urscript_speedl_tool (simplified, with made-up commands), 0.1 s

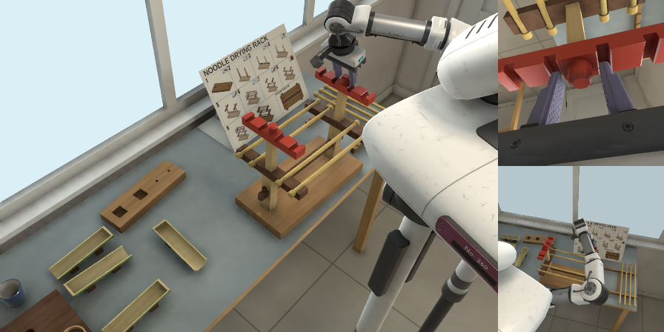R 273 750 1070, 25 94 24, -70 0 71, 40. Base. Camera 1100, 0 72 69, 100 0 0

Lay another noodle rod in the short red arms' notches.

speedl(in_tool([-0.002, 0.008, -0.107, 0.00, 0.00, 0.00]), a=5)
rq_move(162)
set_base([0.000, 0.000, 0.00])
